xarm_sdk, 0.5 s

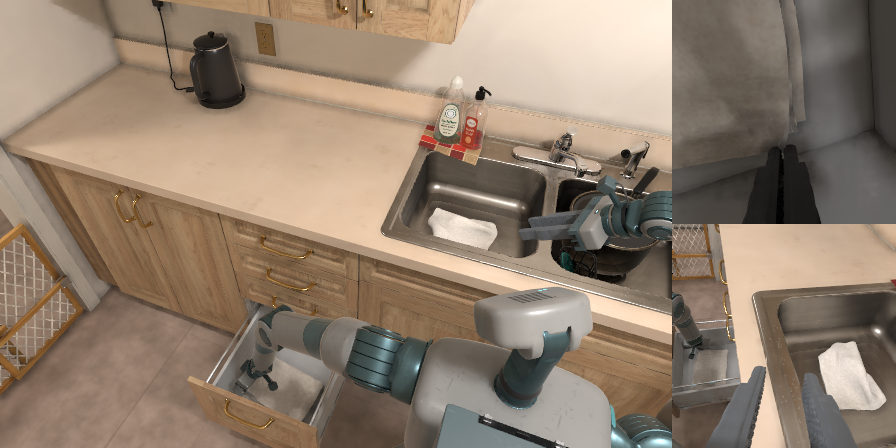R 445 16 1087, 26 72 -64, 94 -34 0, 36. L 227 779 184, -3 43 -90, -98 15 10, 2. Camera -374 130 1834, 65 28 -71, 38 -93 -2
right.set_servo_cartesian([445.4, 16.1, 1087.0, 179.9, -50.2, 70.3])
right.set_gripper_position(238)
left.set_servo_cartesian([227.3, 778.9, 183.6, 173.7, 24.8, -101.4])
left.set_gripper_position(14)

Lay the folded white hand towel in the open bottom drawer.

right.set_servo_cartesian([445.5, 16.0, 1087.1, 179.9, -50.2, 70.3])
left.set_servo_cartesian([211.6, 764.8, 183.0, 169.9, 23.5, -102.2])
left.set_gripper_position(0)
